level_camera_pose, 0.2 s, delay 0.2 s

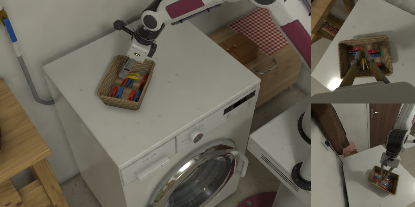R -153 1008 978, -43 90 8, 19 0 98, 13. Camera 1950, -4 77 64, 100 5 0
R462752494457590508519500598013

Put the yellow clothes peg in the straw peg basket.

R460765494457590509520500598000
